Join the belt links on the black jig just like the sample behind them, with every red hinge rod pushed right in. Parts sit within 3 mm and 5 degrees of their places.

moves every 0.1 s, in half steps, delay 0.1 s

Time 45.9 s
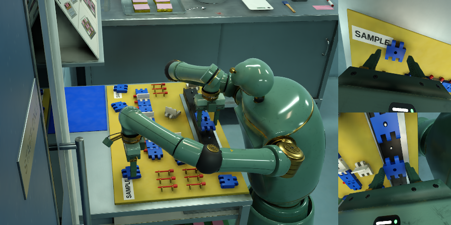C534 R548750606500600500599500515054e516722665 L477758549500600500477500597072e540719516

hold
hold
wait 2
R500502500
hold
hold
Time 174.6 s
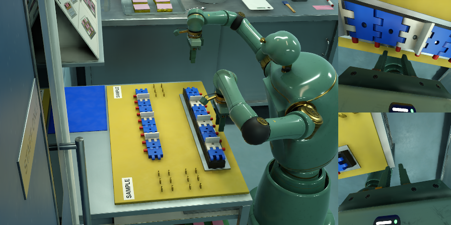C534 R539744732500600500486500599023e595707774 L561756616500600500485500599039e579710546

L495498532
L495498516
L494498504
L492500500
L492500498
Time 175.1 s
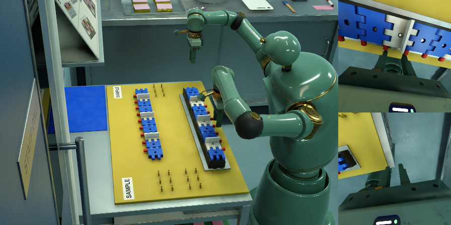C534 R539744732499600500486500599023e595707774 L560756620500600500484500599039e576709550

L496500498
L498498498
hold
hold
L498500500500502500500
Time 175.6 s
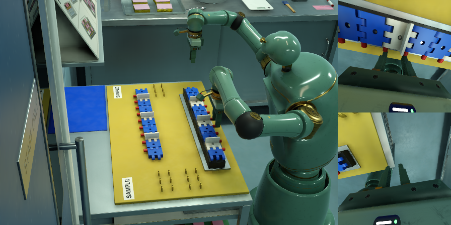C534 R539744732499600500486500599023e595707774 L559756620500600500485500599038e576709550

hold
hold
hold
L504498500
L508498500
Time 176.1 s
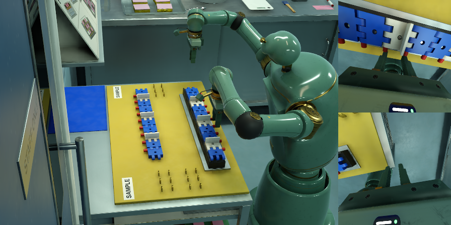C534 R539744732500600500486500599023e595707774 L559756620501600500485500599039e576710550

L512494501
L512486497
L509464474
L504442448
L504436416500498500500
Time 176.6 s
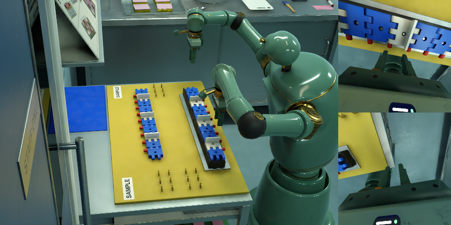C534 R539744732500600500486500599023e595707774 L561748613500600500485500599039e581706546

L505446392
L503466376
L503486370498500500500
L506496368
L505500370
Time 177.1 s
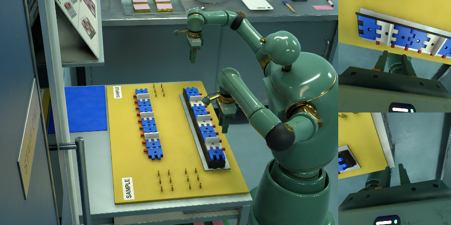C534 R539744732500600500486500599023e595707774 L562742584500600501485499599039e602707526

L505500370496498500500
L503500370
L505498370
L505500376
L504500398
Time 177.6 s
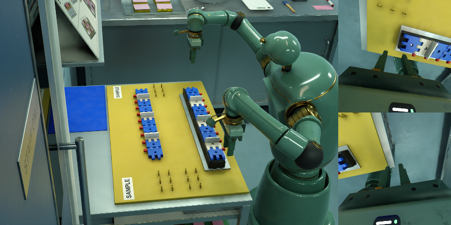C534 R539744732499600500486500599023e595707774 L563742551500600501484499599039e621715516

L503500422
L502498452
L501500478
L500500494
hold
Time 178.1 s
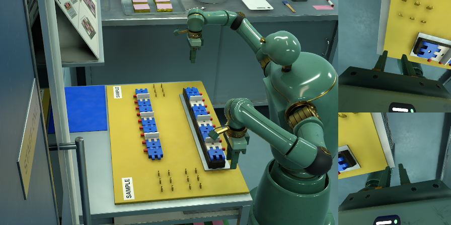C534 R539744732500600500486500599023e595707774 L564742539500600501484499599039e625717515

hold
hold
hold
hold
hold
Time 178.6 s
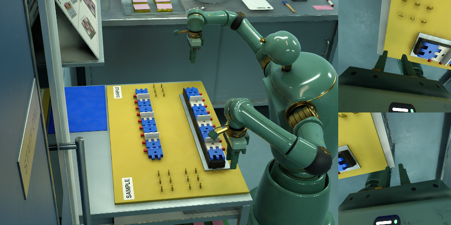C534 R539744732499600500486500599023e595707774 L564742539500600500484500599039e625717515

hold
hold
hold
hold
hold
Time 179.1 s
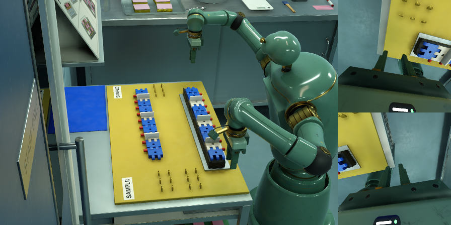C534 R539744732499600500486500599023e595707774 L564742539500600500484500599039e625717515

done
